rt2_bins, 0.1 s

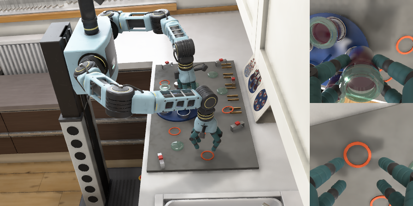R 504 -363 63, -1 1 -100, -98 21 1, 46, tips 19 -31 132, 19 31 131, -19 31 131, -19 -31 131. L 441 -132 136, 1 1 -100, 28 -96 0, 30, tips 19 23 130, 19 -23 131, -19 -24 131, -19 24 131. Base. Camera 456 -1433 1064, -10 80 -59, 99 5 -9

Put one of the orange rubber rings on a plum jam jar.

0 128 128 128 128 128 128 149 128 128 128 128 128 128 128 128 128 128 128 128 125 130 123 128 128 129 220 128 128 128 128 128 128 128 128 128 128 128 128 128 128 128
